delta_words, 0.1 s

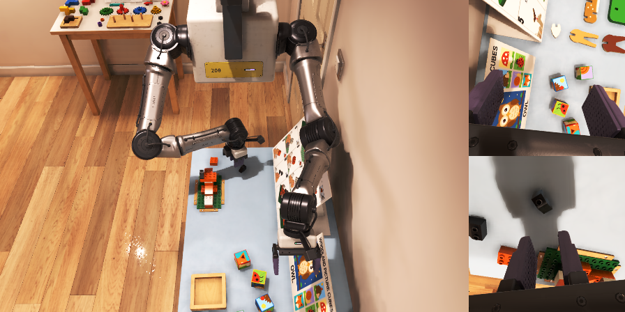R -18 1200 966, 0 100 0, 43 0 -91, 28. L 142 978 417, 0 82 -57, -100 0 0, 94. Base. Camera 1285, -2 77 64, 100 2 0

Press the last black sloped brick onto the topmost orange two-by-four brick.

R right 19 down 28 away 11 ccw 16 L right 0 B500500500
